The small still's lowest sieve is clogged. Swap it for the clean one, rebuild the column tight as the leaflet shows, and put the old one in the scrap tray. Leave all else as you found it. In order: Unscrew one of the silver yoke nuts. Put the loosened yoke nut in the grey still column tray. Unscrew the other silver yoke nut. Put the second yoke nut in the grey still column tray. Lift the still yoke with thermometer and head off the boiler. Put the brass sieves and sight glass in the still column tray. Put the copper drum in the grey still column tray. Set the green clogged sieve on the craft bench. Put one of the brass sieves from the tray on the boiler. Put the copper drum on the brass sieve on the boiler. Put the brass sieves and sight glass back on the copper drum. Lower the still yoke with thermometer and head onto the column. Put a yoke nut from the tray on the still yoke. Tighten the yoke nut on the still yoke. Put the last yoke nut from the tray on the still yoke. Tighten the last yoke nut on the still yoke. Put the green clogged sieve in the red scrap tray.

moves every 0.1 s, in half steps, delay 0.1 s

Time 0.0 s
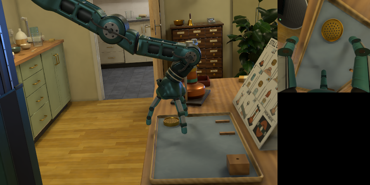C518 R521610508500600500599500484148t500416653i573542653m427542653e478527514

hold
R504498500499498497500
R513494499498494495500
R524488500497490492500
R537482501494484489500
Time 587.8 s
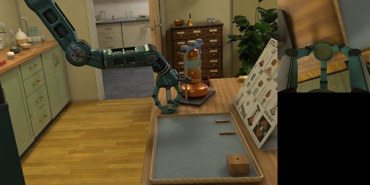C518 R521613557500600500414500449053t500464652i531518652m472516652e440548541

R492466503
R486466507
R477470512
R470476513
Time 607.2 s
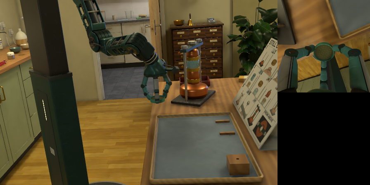C518 R510603558500600500413500451052t500464652i531518652m472516652e455548602

R509498515500496500500i475490490m520486491 B502500490
R507500514500496500500i475490490m520486491 B502500491
R508500512500496500500i475490490m520486491 B501500492
R506500511500496500500i475490490m520486491 B501500493
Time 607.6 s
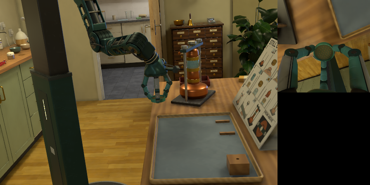C518 R510603558500600500413500451052t500464652i531518652m472516652e455548602

R505498509500496500500i475490490m520486491 B501500495
R505498509i475490490m520486491 B501500496
R505498509500498500500i475490490m520486491 B500500497
R503500508500498500500i475490490m520486491
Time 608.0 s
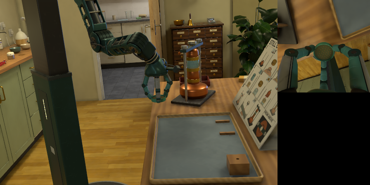C518 R511603559500600500413500450052t500464652i531518652m472516652e456548603

Ri475490490m520486491
R501500503i475490490m520486491
R501500503i475490490m520486491
Ri475490490m520486491
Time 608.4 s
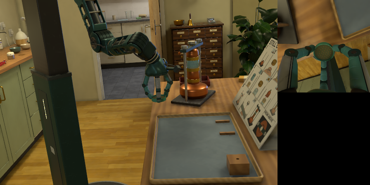C518 R511603560500600500413500450052t500464652i531518652m472516652e456548603

Ri475490490m520486491
Ri475490490m520486491
Ri475490490m520486491
Ri475490490m520486491
Ri475490490m520486491
Ri475490490m520486491
R499500502i475490490m520486491
R498500510i475490490m520486491
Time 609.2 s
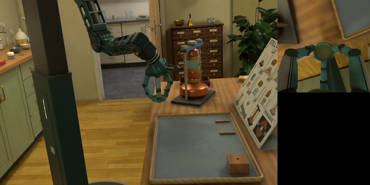C518 R511603560500600500413500450052t500464652i531518652m472516652e456548603

R494500524500502500500i475490490m520486491
R490502542500504500500i475490490m520486491
R488504556500506500500i475490490m520486491
R484504570500506500500i475490490m520486491
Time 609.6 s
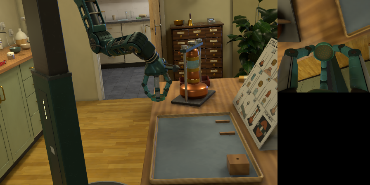C518 R510604566500600500413500451052t500464652i531518652m472516652e452552609

R482504580500506500500i475490490m520486491
R487502586500506500500i475490490m520486491
R494498587500506500500i475490490m520486491
R501498586i475490490m520486491
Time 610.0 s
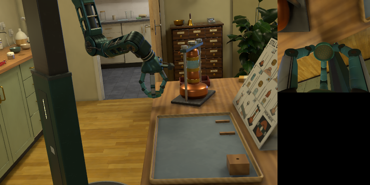C518 R507604582500600500410500456052t500464652i531518652m472516652e444555622

R504498583500504500500i475490490m520486491
R508498585i475490490m520486491
R508498585i475490490m520486491
R512500586503502499500i475490490m520486491
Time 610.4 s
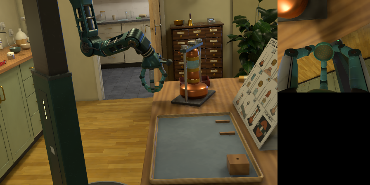C518 R509604602500600499409499458052t500464652i531518652m472516652e437557629

R518500587i475490490m520486491
R526500584i475490490m520486491
R531500578i475490490m520486491
R539500574i475490490m520486491
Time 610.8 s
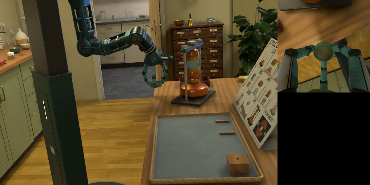C518 R512604618500600500409500458052t500464652i531518652m472516652e435557631

R544498572i475490490m520486491
R548496574i475490490m520486491
R551496571t499518494i475490490m520486491
R554496566t499518494i475490490m520486491
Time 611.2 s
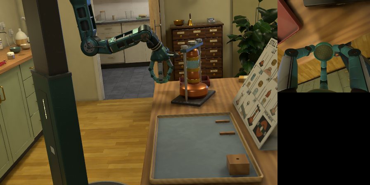C518 R523604635500600500409500458052t500464652i531518652m472516652e442556631

R558496557t499518494i475490490m520486491
R563498546t499518494i475490490m520486491
R569498537t499518494i475490490m519486491
R575498523t499518494i475490490m519486491
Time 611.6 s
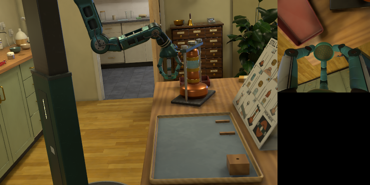C518 R536604645500600500409500458052t500464652i531518652m473516652e455554633

R582496513t499518494i475490490m519486491
R583496505t499518494i476490490m519486491
R584498503t499518494i476490490m519486491
R574504502t499518494i476490490m519486491
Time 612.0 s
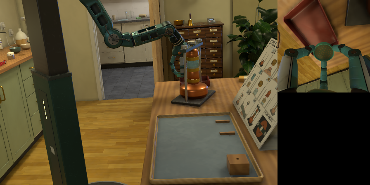C518 R554604647500600500409500458052t500464652i531518652m473516652e472547635

R557508504t499518494i475490490m519486491
R532514501t499518494i476490490m519486491
R511520500t499518494i476490490m519486491
R498516499t499518494i476490490m519486491
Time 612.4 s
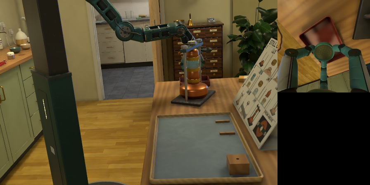C518 R562607648500600500409500458052t500464652i531518652m473516652e480542635

Rt499518494i476490490m519486491
Rt499518494i476490491m519486491
Rt499518494i476490491m519486491
Rt499518494i476490491m519486491
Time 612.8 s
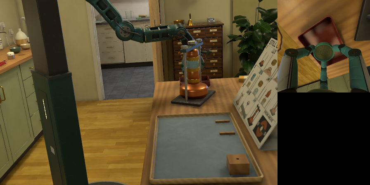C518 R561607648500600500409500458052t500464652i531518652m473516652e480543635

R500500500t499518494i476490491m519486491
Rt499518494i476490491m519486491
Rt499518494i476490491m519486491
Rt499518494i476490491m519486491
R500500500t499518494i476490491m519486491
R501504503t499518494i476490491m519486491
